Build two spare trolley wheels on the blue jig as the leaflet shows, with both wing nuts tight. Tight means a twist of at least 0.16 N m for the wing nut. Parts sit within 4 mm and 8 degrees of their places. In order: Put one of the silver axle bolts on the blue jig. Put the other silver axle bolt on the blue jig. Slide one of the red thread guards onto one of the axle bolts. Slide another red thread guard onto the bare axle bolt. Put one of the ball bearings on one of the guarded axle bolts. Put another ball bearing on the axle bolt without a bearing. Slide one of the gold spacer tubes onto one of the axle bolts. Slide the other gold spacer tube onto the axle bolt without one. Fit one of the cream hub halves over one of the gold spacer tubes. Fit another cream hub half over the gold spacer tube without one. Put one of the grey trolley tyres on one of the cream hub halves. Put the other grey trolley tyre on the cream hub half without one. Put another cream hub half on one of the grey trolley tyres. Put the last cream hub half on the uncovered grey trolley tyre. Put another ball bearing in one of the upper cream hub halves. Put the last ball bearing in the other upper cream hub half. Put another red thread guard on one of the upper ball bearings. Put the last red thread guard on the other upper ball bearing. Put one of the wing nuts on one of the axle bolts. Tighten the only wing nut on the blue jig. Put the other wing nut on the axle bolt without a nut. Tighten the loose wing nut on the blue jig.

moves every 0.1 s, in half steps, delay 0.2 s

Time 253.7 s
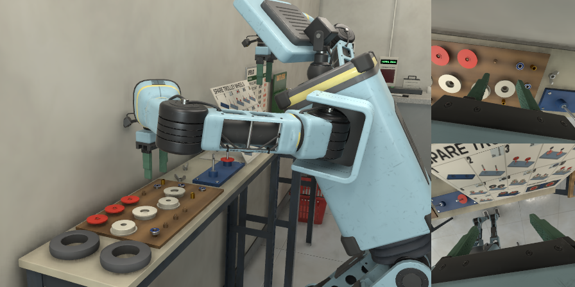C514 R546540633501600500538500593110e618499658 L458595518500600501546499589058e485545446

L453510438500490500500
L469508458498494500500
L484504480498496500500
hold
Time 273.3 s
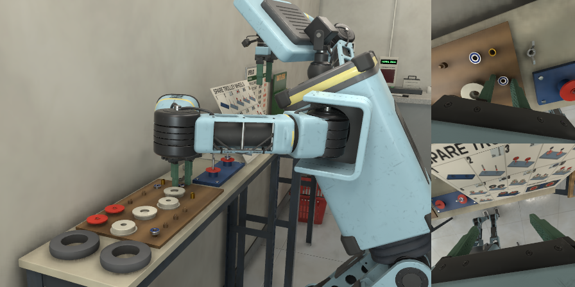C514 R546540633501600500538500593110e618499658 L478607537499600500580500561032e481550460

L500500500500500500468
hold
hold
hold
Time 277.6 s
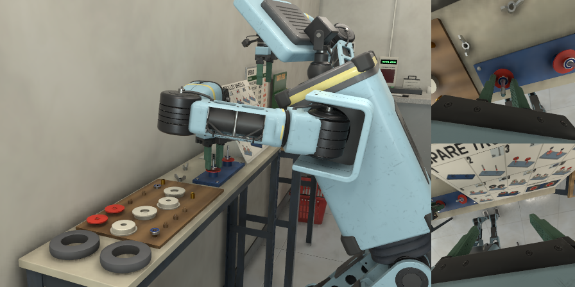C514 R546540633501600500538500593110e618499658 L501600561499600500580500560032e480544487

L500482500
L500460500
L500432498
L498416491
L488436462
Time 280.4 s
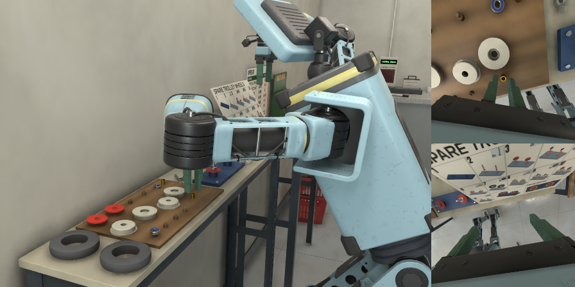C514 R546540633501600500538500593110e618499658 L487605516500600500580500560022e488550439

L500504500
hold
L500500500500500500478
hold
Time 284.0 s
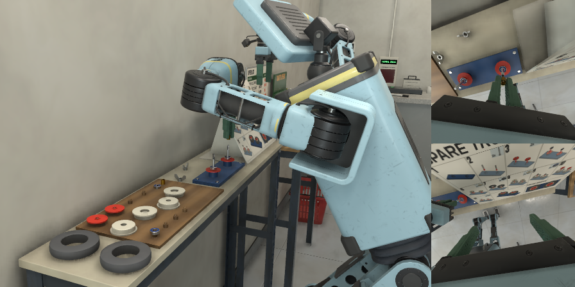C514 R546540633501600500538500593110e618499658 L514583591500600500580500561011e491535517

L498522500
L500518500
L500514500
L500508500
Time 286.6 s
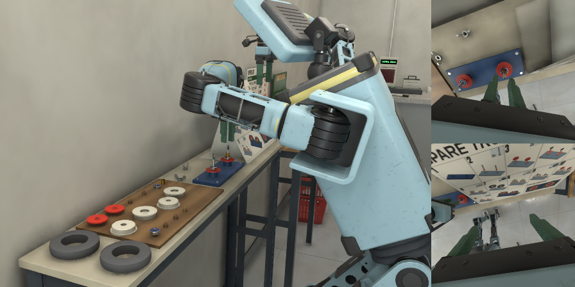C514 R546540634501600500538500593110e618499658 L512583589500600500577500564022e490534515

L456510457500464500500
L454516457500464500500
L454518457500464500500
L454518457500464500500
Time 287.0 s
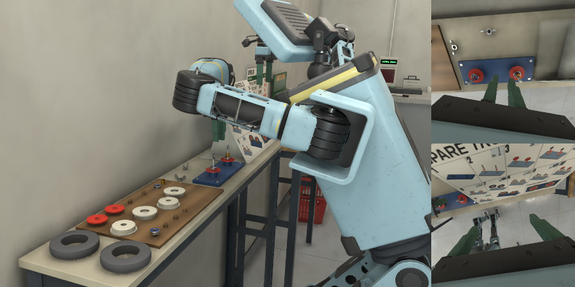C514 R546540634501600500538500593110e618499658 L504584582500600500561500579022e487534508

L454518457500464500500
L454516457500464500500
L455516455500462500500
L457516455500464500500e491504451
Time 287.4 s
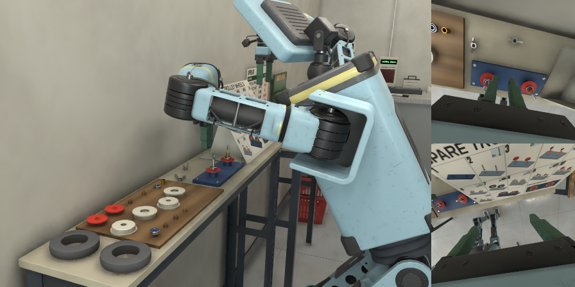C514 R546540634501600500538500593110e618499658 L494588573500600500537500593022e483536497

L456518457500464500500e492504455
L454516457500464500500e494504455
L454518457498464500500
L454516457500464500500
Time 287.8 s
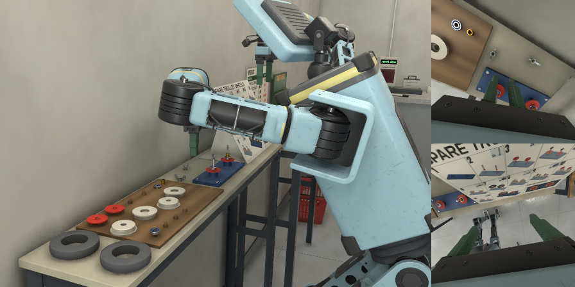C514 R546540633501600500538500593110e618499658 L485591563500600501510499599022e481538487

L455516455500464500500
L455516455500464500500
L454518457500464500500
L454518457500464500500
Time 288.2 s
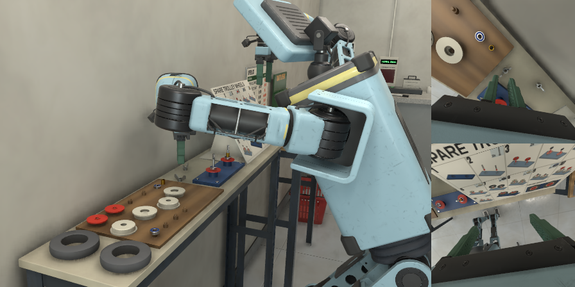C514 R546540633501600500538500593110e618499658 L474595553500600500480500598022e480540475

L458516460500466500500
L468510468500474500500
L480506481500484500500
L492504492498492502500
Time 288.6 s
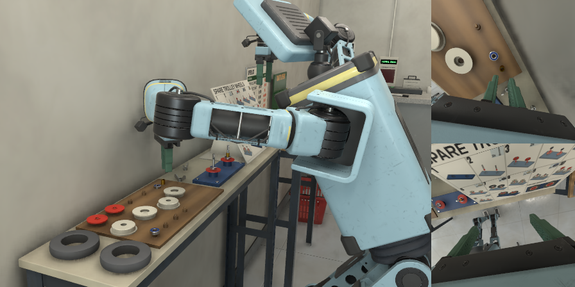C514 R546540633501600500538500593110e618499658 L465598544500600501457500590022e480542468

L498502498
L500500500500500500500
hold
hold
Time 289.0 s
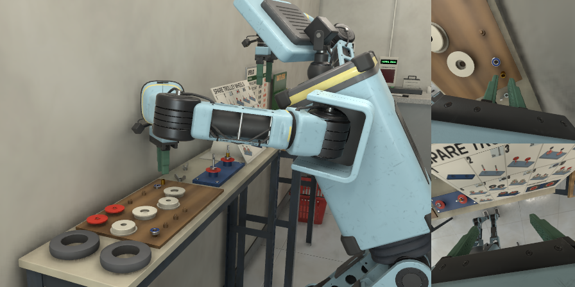C514 R546540634501600500538500593110e618499658 L464599543500600500454500589022e480543468

hold
hold
L500508500
L500516500
L502526500e500502502
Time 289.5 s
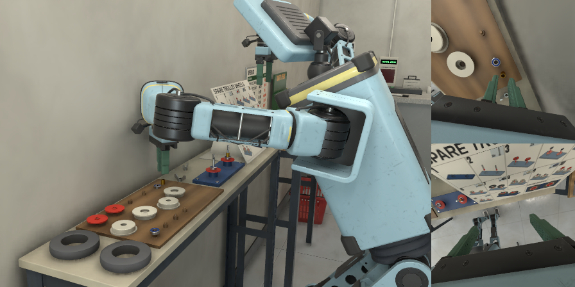C514 R546540634501600500538500593110e618499658 L464599543500600500454500589022e480543467

L502532500e500506502
L500528500
L500522500
L500512500
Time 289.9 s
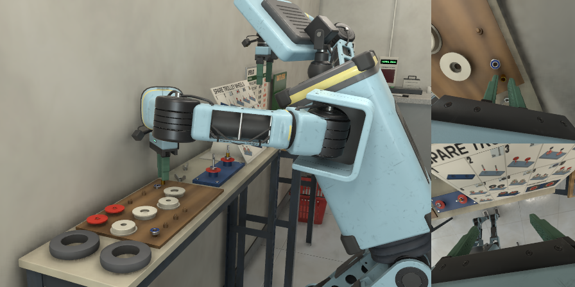C514 R546540634501600500538500593110e618498658 L464605543500600500454500589022e480545468

hold
hold
L500500500500500500478
hold
hold
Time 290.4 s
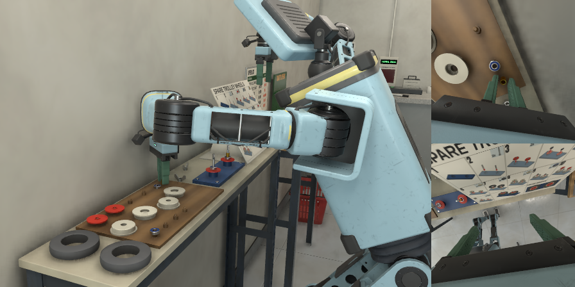C514 R546540634501600500538500593110e618498658 L464607543500600500454500589022e480545468

hold
hold
hold
L502486500
L507472504500502500500
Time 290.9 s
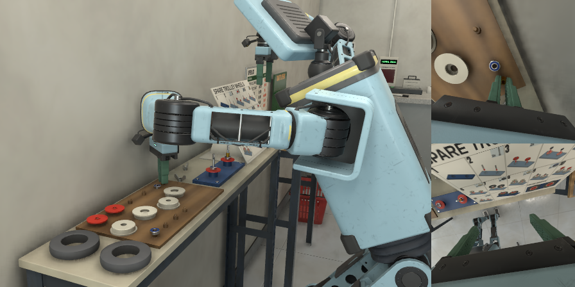C514 R546540633501600500538500593110e618498658 L464607543500600500454500589011e480545468

L524462512500512500500
L544460522500522500500
L557460529500530500500
L567464532500532500500
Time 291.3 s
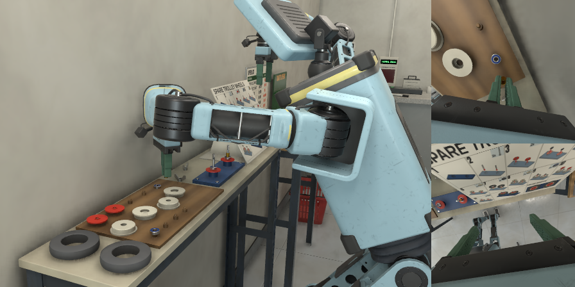C514 R546540633501600500538500593110e618498658 L468601545500600500459500591011e480543468

L569466532500532500500
L570464534500534500500
L568466534500534500500
L568466534500534500500e505476540
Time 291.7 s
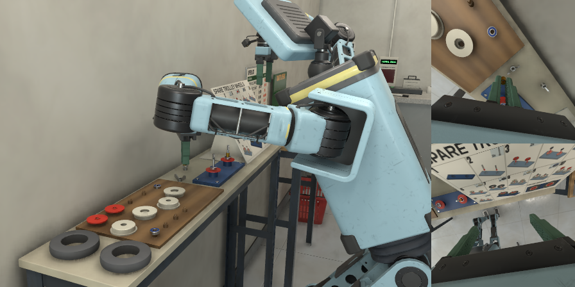C514 R546540633501600500538500593110e618498658 L483592553499600500485500599011e480538475

L567468532498532498500e507474543
L561468528498530498500
L546474523500522500500
L529488515500514500500
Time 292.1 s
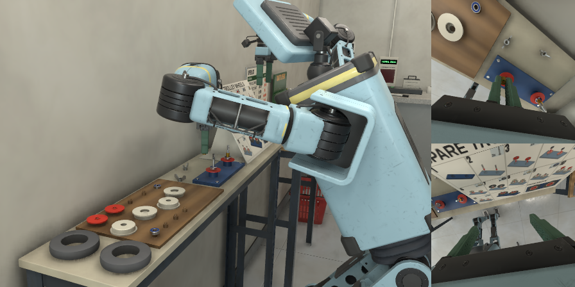C514 R546540633501600500538500593110e618499658 L498585559500600500509500600011e481533484

L513494507
hold
hold
hold
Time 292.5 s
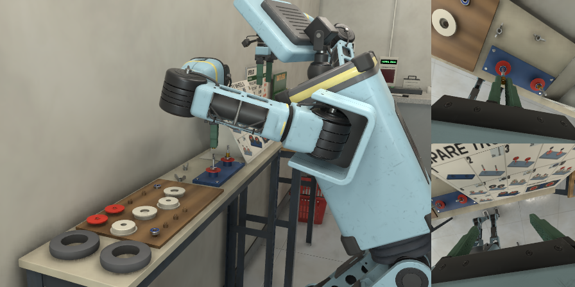C514 R546540633501600500538500593110e618499658 L501583561500600500515500599011e482532487

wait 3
L500508500
L502516500
L502522500
L500522500
L500520500
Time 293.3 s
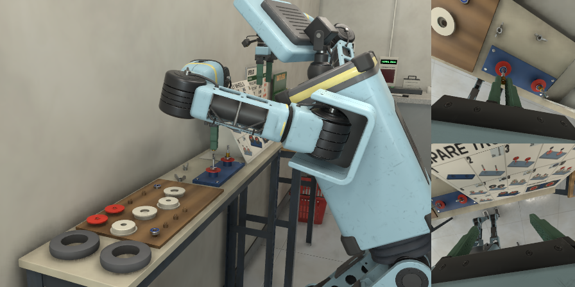C514 R546540633501600500538500593110e618499658 L502586561500600500515500599011e481534487

L500516500
hold
L500502500
hold
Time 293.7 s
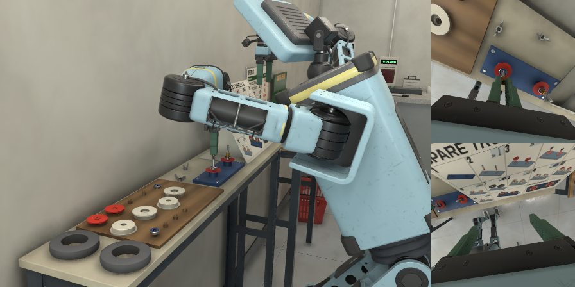C514 R546540633501600500538500593110e618499658 L502589561500600500515500599011e481535487

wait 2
L500510500
L500522500
L500532500
L500536500
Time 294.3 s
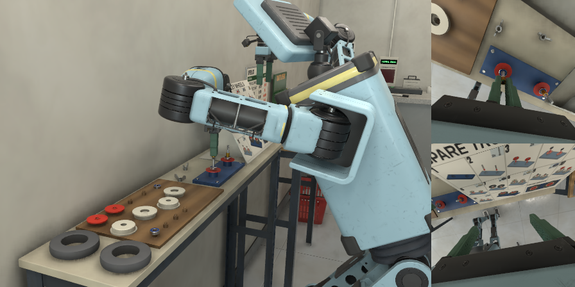C514 R546540633501600500538500593110e618499658 L502591561500600500515500599011e481536487

L500532500
L500522500502500500515
L500510500502500500511
hold
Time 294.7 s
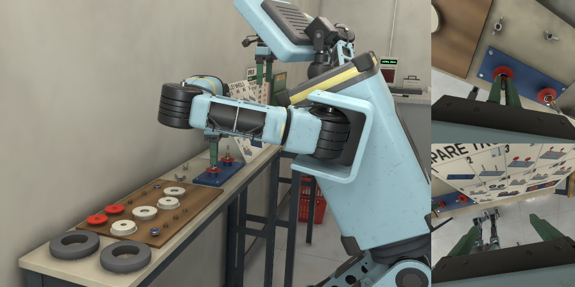C514 R546540634501600500538500593110e618499658 L502597561500600500515500599011e480540487

hold
L500500500
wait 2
L500486500
L500468500
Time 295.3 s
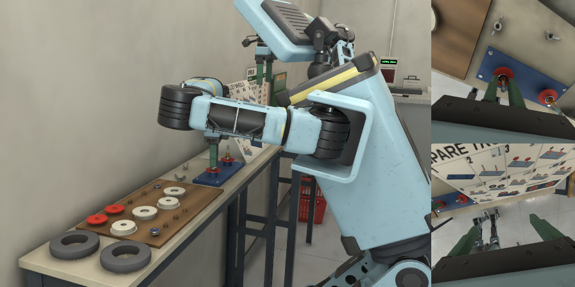C514 R546540633501600500538500593110e618499658 L502598561500600500515500599022e480541487

L498442498e507462495
L494428488498502500540
L482444463500510500500
L470476436500520500500
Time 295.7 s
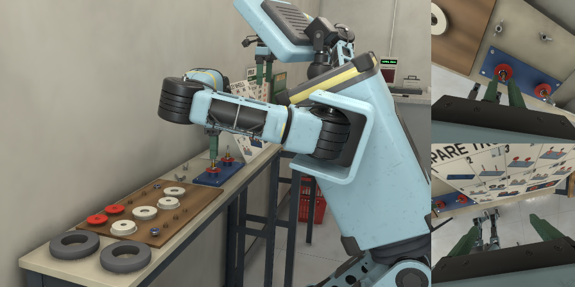C514 R546540634501600500538500593110e618499658 L501587560500600500516500599030e481534485

L459506419500524500500
L456520414500526500500
L456526412500526500500e508522403
L458526413498524500500
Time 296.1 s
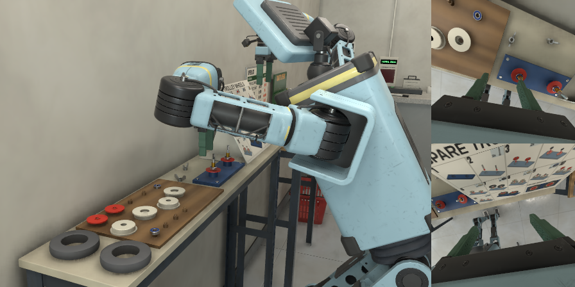C514 R546540633501600500538500593110e618499658 L494585547500600501530499596062e481535473

L456524412498524502500
L458526413498526502500
L456524412500526500500
L457524410500524500500
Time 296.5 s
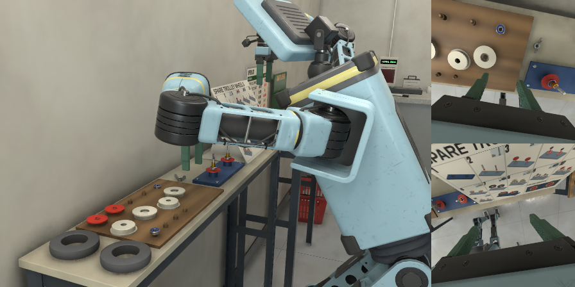C514 R546540634501600500538500593110e618499658 L484591526499600500549500587062e485542448

L458524413500524500500e537518426
L462522422500524500500e537512435
L470516442500518502500e529510453
L480510463498510502500e519502471
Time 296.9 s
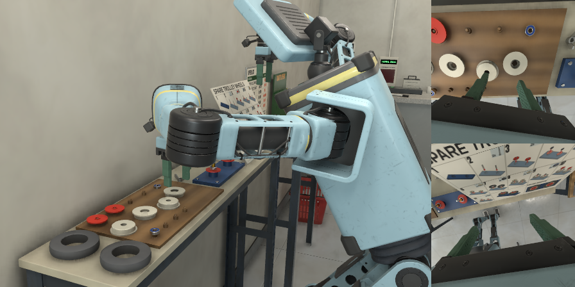C514 R546540633501600500538500593110e618499658 L475597507500600501564499577062e493546432

L492506482498504500500e506502491
hold
hold
hold
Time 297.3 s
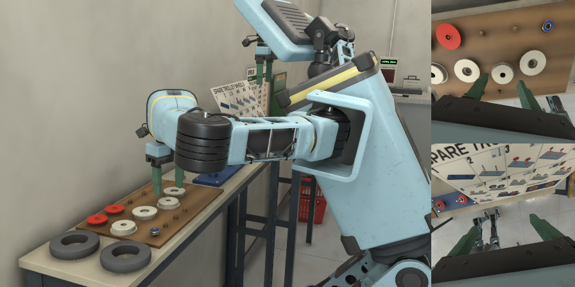C514 R546541634501600500538500593110e618500658 L473599502500600500568500573062e495547428

hold
hold
hold
L500508500
L498518500
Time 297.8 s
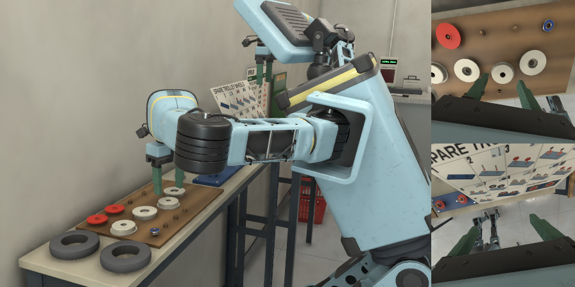C514 R546540634501600500538500593110e618499658 L472598502500600500568500573062e495547428

L498530498
L500536498
L500530500
L500522500
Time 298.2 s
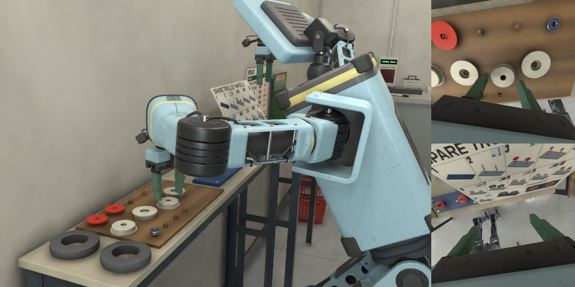C514 R546540634501600500538500593110e618499658 L472603502500600500568500573062e495549428

L500512500
hold
hold
L500500500500500500460
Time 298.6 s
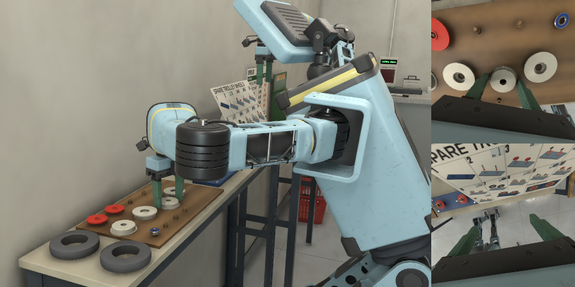C514 R546540633501600500538500593110e618499658 L472607502500600500568500573062e495550428

L500500500500500500460
L500500500500500500460
L500500500500500500490
L500500500500500500490
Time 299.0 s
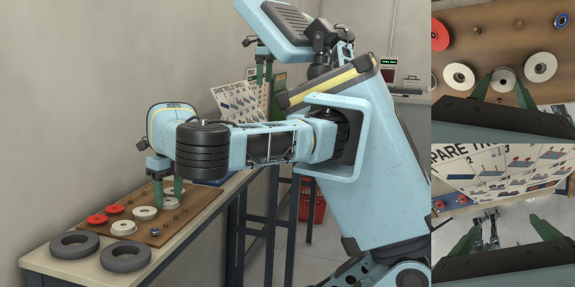C514 R546540633501600500538500593110e618499658 L472607502500600500568500573051e495550428

L500500500500500500490
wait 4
L500484500
L501466504
L509446523500502500500
L519438543
L532448567500504500500e470470553
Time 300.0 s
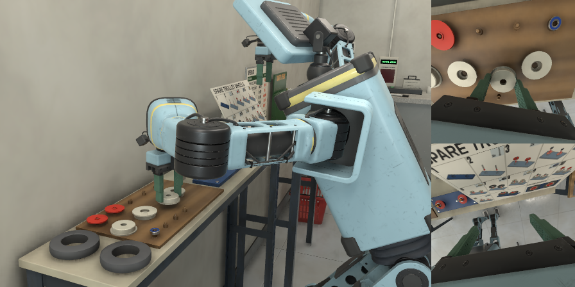C514 R546540633501600500538500593110e618499658 L473602503500600500568500574051e495549428

L540468585500506500500e462470569
L542478594500506500500
L542480594500504500500
L542474594502504500500
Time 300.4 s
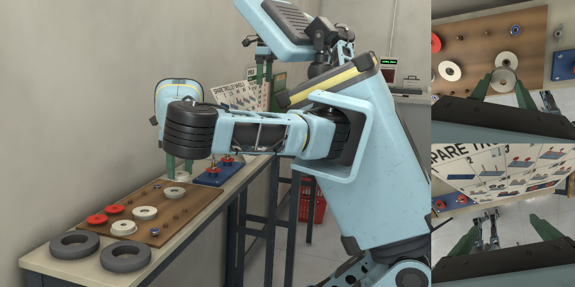C514 R546541634501600500538499593110e618499658 L481592521500600500571500571051e487543444

L545478592500506498500
L542480594500506498500e483474594
L542480594500506500500
L542482594502506500500
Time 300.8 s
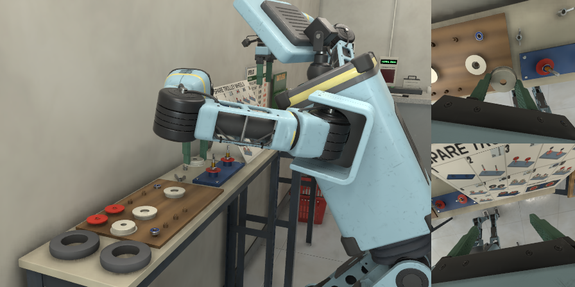C514 R546540633501600500538499593110e618499658 L489587538500600500573500568051e482540459

L544488594502506500500
L544492594500504500500
L544494594500506500500
L544498594502506500500e521488597
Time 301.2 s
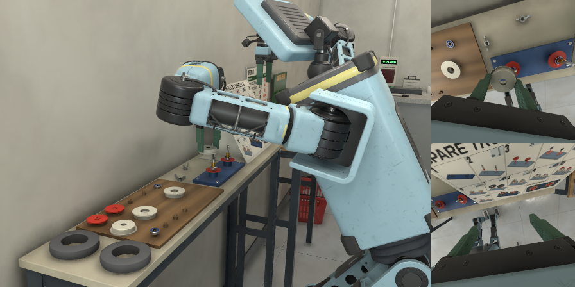C514 R546540633501600500538499593110e618499658 L500584561500600500576500565051e481535486

L544500594502506500500
L543502592
L538504587502504500500
L530508566502504500500
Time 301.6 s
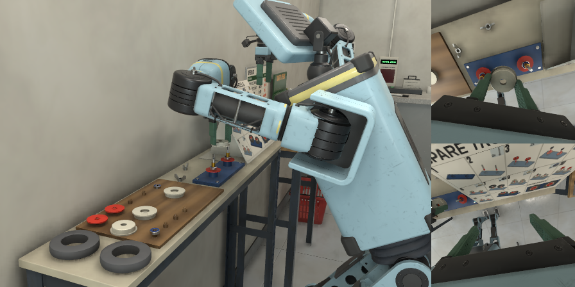C514 R546540633501600500538500593110e618499658 L509584581500600500578501562051e487534507

L519506541
L508504518500502498500
hold
hold
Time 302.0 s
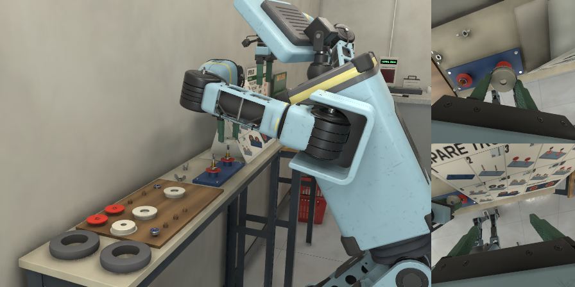C514 R546540634501600500538500593110e618499658 L514585591500600500580500561051e491535517

hold
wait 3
L500508500
L500518500500500502500
L500534500
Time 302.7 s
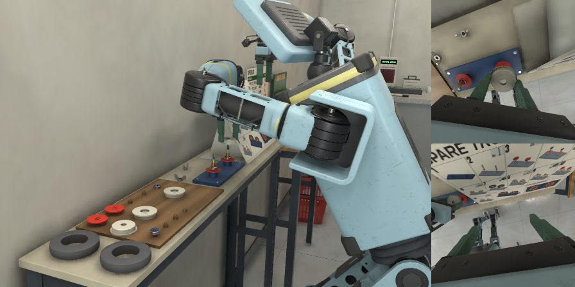C514 R546540633501600500538500593110e618499658 L514585591500600500580500560051e491535517

L500542500
L500540500
L500530500
L500522500
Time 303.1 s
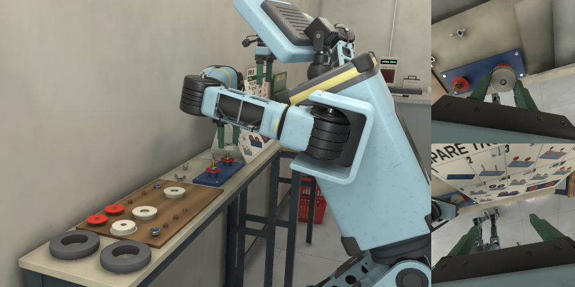C514 R546540634501600500538500593110e618499658 L514592591500600500580501560051e490538517

L500516500
L500508500
hold
hold
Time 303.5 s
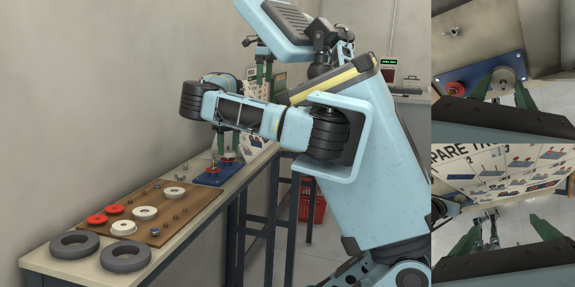C514 R546540634501600500538500593110e618499658 L514597591500600500580500560051e490541518

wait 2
L500504500
L500510500
L500512500
L500510500500500500514
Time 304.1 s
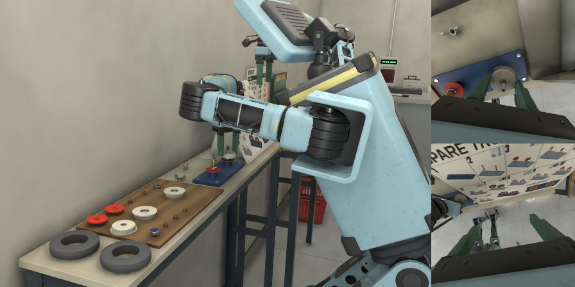C514 R546540633501600500538500593110e618499658 L514598591500600500580500560051e490541518

L500506500500500500511
hold
hold
hold
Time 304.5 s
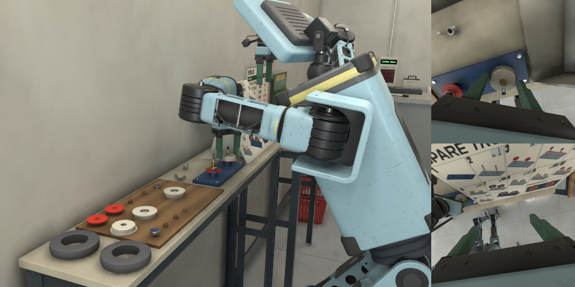C514 R546540633501600500538500593110e618499658 L514599591500600500580500560062e490542518

hold
L500486500
L500466498
L494444488500498500500e497464485
L485432474500494500500
L473444447500490500500
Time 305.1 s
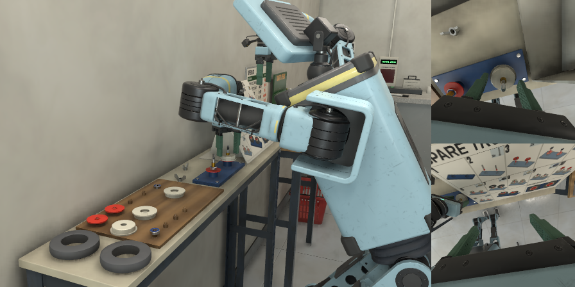C514 R546540634501600500538500593110e618499658 L514596591500600500580500560062e490541517

L462468422500488500500
L453486409500486500500
L452496405500486500500
L454500405500486500500e478500399
